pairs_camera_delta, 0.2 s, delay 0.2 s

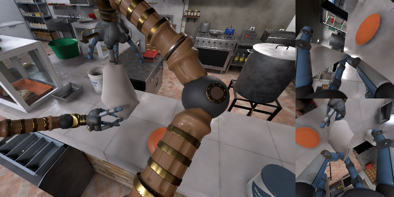R -143 -182 597, -8 50 86, 3 -86 51, 0, tips 0 -16 178, 116 0 177, 3 3 178, -116 0 177. L -167 116 783, 96 -2 28, 16 87 -46, 0, tips 0 9 183, 127 0 171, 0 -7 182, -127 0 171. Camera 771, -1 -76 -65

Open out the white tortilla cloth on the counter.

R: position x=+0 y=+0 z=+0 thumb thumb_x=+0 thumb_y=+11 thumb_z=-6 index index_x=+0 index_y=+0 index_z=-1 middle middle_x=-3 middle_y=-16 middle_z=-11 ring ring_x=+0 ring_y=+0 ring_z=+0 | L: position x=-1 y=-1 z=-1 grip=+1 thumb thumb_x=+0 thumb_y=-20 thumb_z=-11 index index_x=-9 index_y=+0 index_z=+5 middle middle_x=+0 middle_y=+25 middle_z=-14 ring ring_x=+10 ring_y=+0 ring_z=+5
